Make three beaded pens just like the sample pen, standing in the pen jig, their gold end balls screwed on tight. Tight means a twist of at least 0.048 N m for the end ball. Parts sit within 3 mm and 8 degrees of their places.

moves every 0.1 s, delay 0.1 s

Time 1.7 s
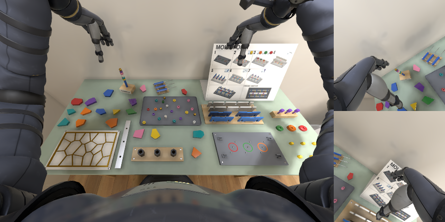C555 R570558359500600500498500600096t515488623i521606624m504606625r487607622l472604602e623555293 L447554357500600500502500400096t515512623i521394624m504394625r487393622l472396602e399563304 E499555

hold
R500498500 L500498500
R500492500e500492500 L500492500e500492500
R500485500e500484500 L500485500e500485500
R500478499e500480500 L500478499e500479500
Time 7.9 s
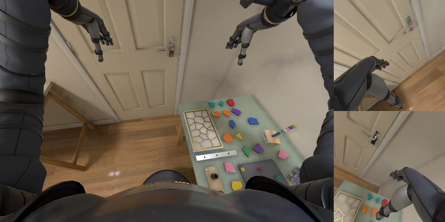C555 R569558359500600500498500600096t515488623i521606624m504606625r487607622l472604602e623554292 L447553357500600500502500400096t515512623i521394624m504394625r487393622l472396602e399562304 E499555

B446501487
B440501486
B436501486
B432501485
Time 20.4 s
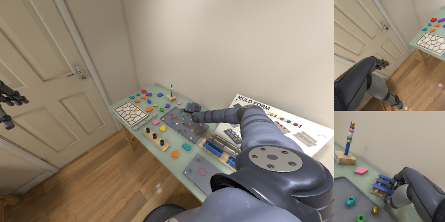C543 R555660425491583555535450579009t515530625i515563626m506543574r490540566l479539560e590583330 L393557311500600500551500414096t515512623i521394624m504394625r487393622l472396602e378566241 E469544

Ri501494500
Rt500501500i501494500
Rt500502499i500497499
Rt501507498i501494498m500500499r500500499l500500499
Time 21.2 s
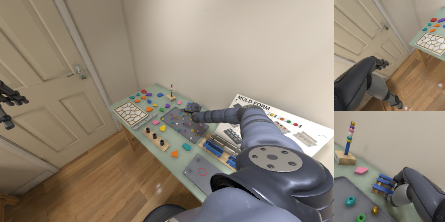C543 R555660425491583555535450579000t515535624i516557625m506544571r490540563l479539557e590583330 L393557311500600500551500414096t515512623i521394624m504394625r487393622l472396602e378566241 E469544

R500499500m500500497l501501498
R500490500i502488496m500500497r500500497l500500498
R499479500m500500497l500500498
R495473497500499496500m500500497r500501497l500500498
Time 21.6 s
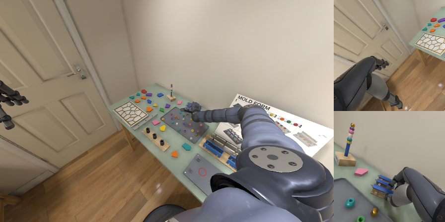C543 R555656425492583556535450579000t515535624i516557625m506544567r490540559l479540554e592581330 L393557311500600500551500414096t515512623i521394624m504394625r487393622l472396602e378566241 E469544

R488474492500497492500
R479480487499495487500m500500497r500501498l500501498
R471485482499494484500e495492506
R467489480499494483500
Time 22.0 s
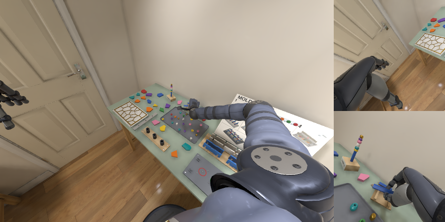C543 R547647420503584555521446582000t515535624i516557625m506544564r490541557l478541552e593576331 L393557311500600500551500414096t515512623i521394624m504394625r487393622l472396602e378566241 E469544

R466491479499494483500m500501499r499501499l500501499
R465493478499494482500
R466494478499494482500
R466494479499494483500e480501510
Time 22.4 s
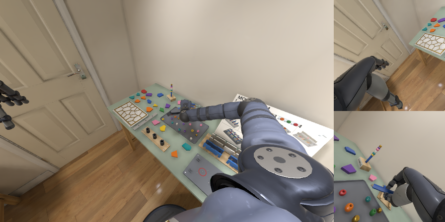C543 R533644410520582554499445583001t515535624i516557625m506545563r490542556l478542551e587577334 L393557311500600500551500414096t515512623i521394624m504394625r487393622l472396602e378566241 E469544

R466494479499494483500e477500511
R465495478499494483500e474502511
R465497478499494483500
R466496478499494482500
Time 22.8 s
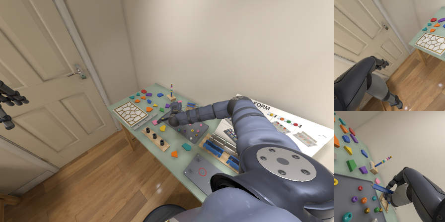C543 R518641401535575556478449583001t515535624i516557625m506545563r490542556l478542551e577578339 L393557311500600500551500414096t515512623i521394624m504394625r487393622l472396602e378566241 E469544

R466496478499494482500
R466497478499494483500e468501508
R466497478499494483500
R466497478499494483500
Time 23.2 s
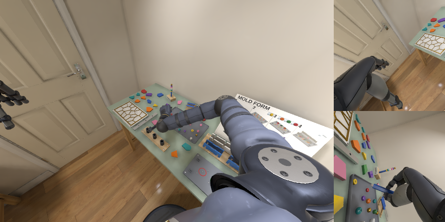C543 R504639392548565559458458581001t515535624i516557625m506545563r490542556l478542551e563579342 L393557311500600500551500414096t515512623i521394624m504394625r487393622l472396602e378566241 E469544

R467498477498494483500
R467498478499494482500
R466498478499494482500e460501500
R466498477499494483500e459499499
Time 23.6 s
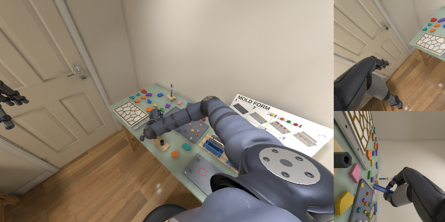C543 R490638383558552562442474577001t515535624i516557625m506545563r490542556l478542551e547581342 L393557311500600500551500414096t515512623i521394624m504394625r487393622l472396602e378566241 E469544

R466499477499494483500
R467500477499494483500
R468500478499494483500
R472503481499495485500
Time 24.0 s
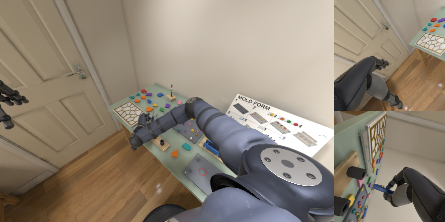C543 R476637373564537567430491571001t515535624i516557625m506545563r490542556l478542551e531581340 L394556311500600500551500414096t515512623i521394624m504394625r487393622l472396602e378566241 E469544

R478506485499496488500e473501491
R488505491499497493500
hold
hold
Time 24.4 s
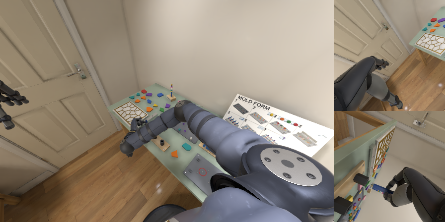C543 R470639369565530569427500568001t515535624i516557625m506545563r490542556l478542551e523582337 L394557311500600500551500414096t515512623i521394624m504394625r487393622l472396602e378566241 E469544

hold
R499504499501500503500
R498509499503501504500
R499511499
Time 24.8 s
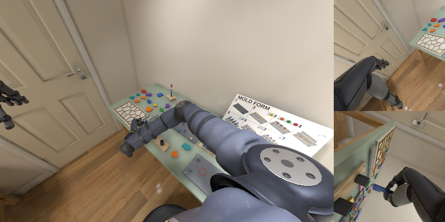C543 R470641369565531570428496569001t515535624i516557625m506545563r490542556l478542551e523584337 L393557311500600500551500414096t515512623i521394624m504394625r487393622l472396602e378566241 E469544

R500510500501500501500
R500510500
R501509500
hold
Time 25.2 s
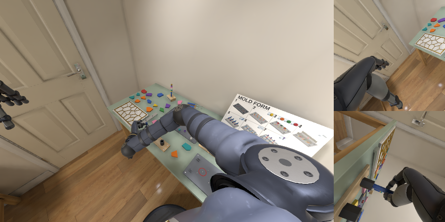C543 R470645369564531570428495569001t515535624i516557625m506545563r490542556l478542551e522587335 L393557311500600500551500414096t515512623i521394624m504394625r487393622l472396602e378566241 E469544

hold
R500500500
R500500500
R500501500
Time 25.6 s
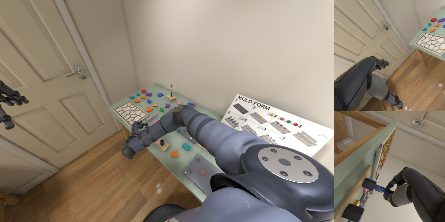C543 R470645369564531570428495569001t515535624i516557625m506545563r490542556l478542551e522587335 L393557311500600500551500414096t515512623i521394624m504394625r487393622l472396602e378566241 E469544

R500505500
R500510500
R500512500
R500511499
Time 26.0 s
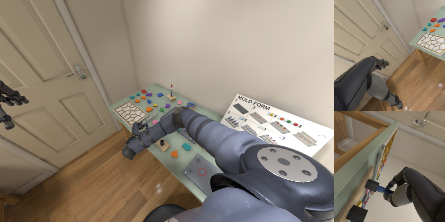C543 R470649369565531570428495569001t515535624i516557625m506545563r490542556l478542551e522589334 L393557311500600500551500414096t515512623i521394624m504394625r487393622l472396602e378566241 E469544

R500507499
hold
Rt503512496r500501500
hold
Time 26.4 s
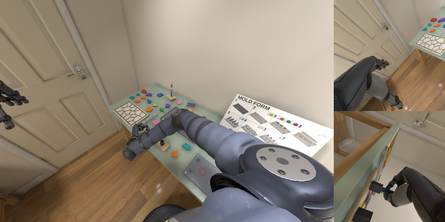C543 R470650369564531570428495569001t515535624i516557625m506545563r490543556l478542551e521590333 L393557311500600500551500414096t515512623i521394624m504394625r487393622l472396602e378566241 E469544

Rt502509498i501490497
Rt500503499i500497499
R500501500t500499500i500501500r500499500
Rt500498500i500502500
R499500499t500497500i500503500
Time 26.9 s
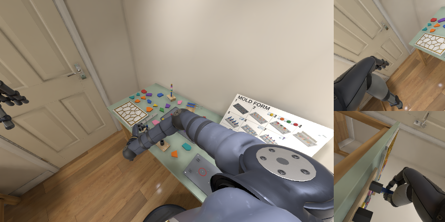C543 R470651369564531570428495569004t514533624i516559626m507545563r490542556l478542551e521590333 L393557311500600500551500414096t515512623i521394624m504394625r487393622l472396602e378566241 E469544

R493499491t500496500i499504500
R487498482500501502500t500495500i499507500m500498503r500500503l500498504
R494496476500502506500m500499504r500499504l500499503e493502496
R508494475500503510500m500499508r500499507l501498506
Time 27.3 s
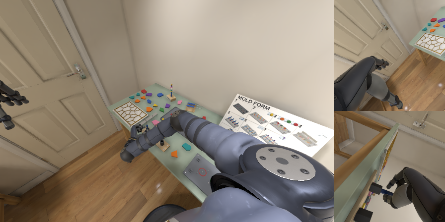C543 R466650364564533569428494569010t514529624i515564626m507544565r490542558l478541553e518591331 L393557311500600500551500414096t515512623i521394624m504394625r487393622l472396602e378566241 E469544

R529491480500504514500t501499500l501500503
R544489485500505516500m500500503r500500504l500500503
R548489493500505517500m500500502r500500502l500500502
R546491497500505516500m500500502r500500502e562518502
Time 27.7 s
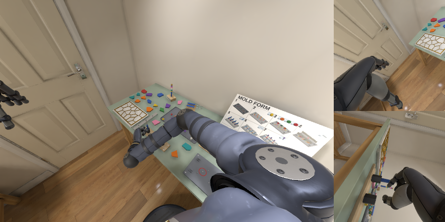C543 R479647355559546566435479573013t515528624i515567626m507543571r490541564l478540557e534591336 L393557311500600500551500414096t515512623i521394624m504394625r487393622l472396602e378566241 E469544

R547491502501505516500e570523494
R553491507502506516500m500500502l501500501
R554491513501505517500
R553492517501505518500
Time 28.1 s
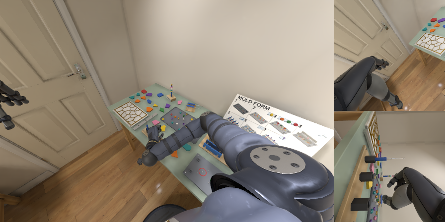C543 R500644357551560562448464577012t515528624i515567626m507543573r490541566l479540559e563595335 L393557311500600500551500414096t515512623i521394624m504394625r487393622l472396602e378566241 E469544

R551494521501506518500
R548495525501506518500
R546496529500505518500
R544497533500505518500
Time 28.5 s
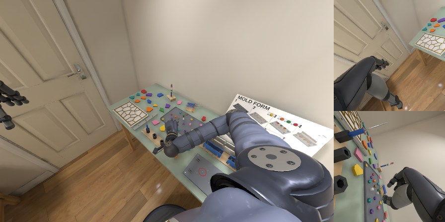C543 R523641368536573559468450581012t515528624i515567626m507543574r490541566l479540559e588587330 L393557311500600500551500414096t515512623i521394624m504394625r487393622l472396602e378566241 E469544

R541499536501505519500
R538501539501505519500
R534502542500505518500e523479490
R531502544500505518500e516482493
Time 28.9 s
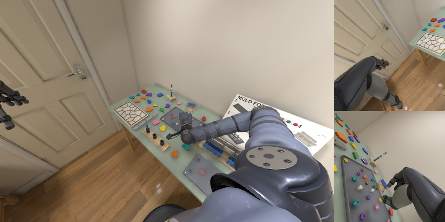C543 R537642382521579557486444582012t515528624i515567626m507543574r490541566l479540559e602577324 L393557311500600500551500414096t515512623i521394624m504394625r487393622l472396602e378566241 E469544

R528504546501505518500e510489495
R526505547501505519500
R523507548500505519500
R520509548500505518500
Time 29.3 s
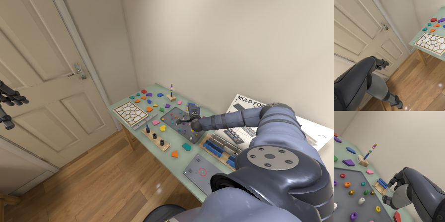C543 R549644402503582557508443582012t515528624i515567626m507543574r490541566l479540559e604574323 L393557311500600500551500414096t515512623i521394624m504394625r487393622l472396602e378566241 E469544

R517512548501505518500
R515514548501505518500
R511515541501504516500
R507516530500503512500
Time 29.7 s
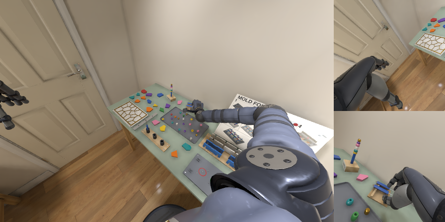C543 R556649423485580558529448580012t515528624i515567626m507543574r490541566l479540559e598580325 L393557311500600500551500414096t515512623i521394624m504394625r487393622l472396602e378566241 E469544

R504512517500502507500e486509507
R501505506
hold
hold
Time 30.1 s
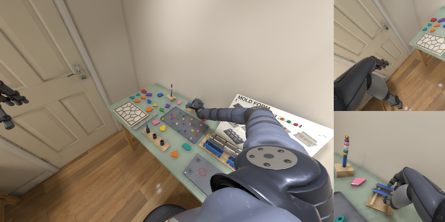C543 R557653429479579558535450579012t515528624i515567626m507543574r490541566l479540559e595582327 L393557311500600500551500414096t515512623i521394624m504394625r487393622l472396602e378566241 E469544

hold
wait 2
R499500500
hold
R499500500
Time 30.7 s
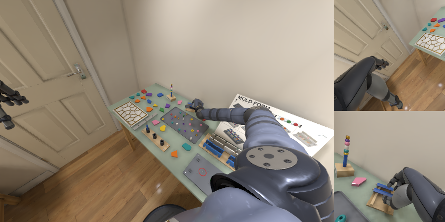C543 R557653429480579558535450579012t515528624i515567626m507543574r490541566l479540559e595582327 L393557311500600500551500414096t515512623i521394624m504394625r487393622l472396602e378566241 E469544

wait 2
R502504505
R503509509
R504512510
R504512509
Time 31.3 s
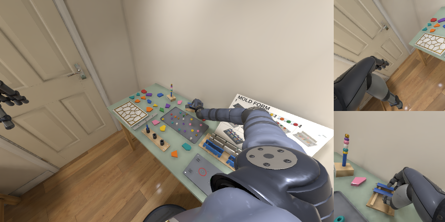C543 R558656432479579558535450579012t515528624i515567626m507543574r490541566l479540559e591585328 L393557311500600500551500414096t515512623i521394624m504394625r487393622l472396602e378566241 E469544

R503512508
R502510506
R502506503501501500500
hold
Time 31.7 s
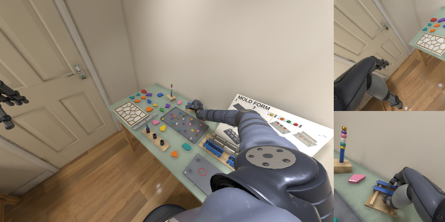C543 R559660435479578559535450579011t516529624i515567626m507543574r490541566l479540559e588589329 L393557311500600500551500414096t515512623i521394624m504394625r487393622l472396602e378566241 E469544

R501502500500500500500t498497501
hold
hold
Rt498501501i501495500
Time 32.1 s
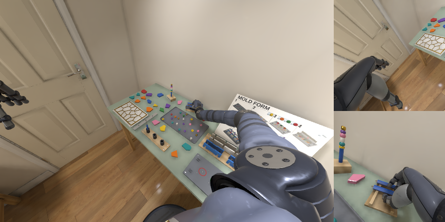C543 R559660435479578559536450579010t517530624i515567626m507543574r490541566l479540559e588589329 L393557311500600500551500414096t515512623i521394624m504394625r487393622l472396602e378566242 E469544

Rt498503500i500494500
Rt498504500i500494500
Rt499504500i501494500
Rt499503500i501494500
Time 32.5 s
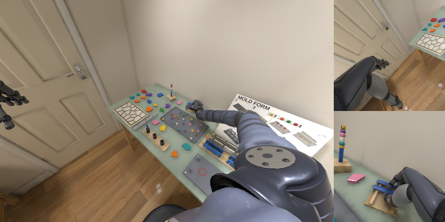C543 R559660435480578559536450579002t516535624i516560626m507543574r490541566l479540559e588589329 L393557311500600500551500414096t515512623i521394624m504394625r487393622l472396602e378566241 E469544

Rt499499500i500496499
Rt500504499i501494498
Rt500509497i501490496m500500497r500500497l500500498
Ri501492497
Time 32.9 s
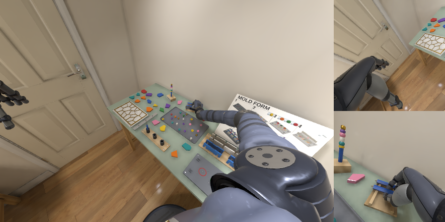C543 R559660435480578559536450579000t516535624i516557626m507543573r490541565l479540559e588589329 L393557311500600500551500414096t515512623i521394624m504394625r487393622l472396602e378566241 E469544

Rt500505498i501495498m500500497r500500497l500500497
R500498500m500500497r500500497
R500488500m500500497l500500498
R499477499500500499500m500500497r500500497l500501498
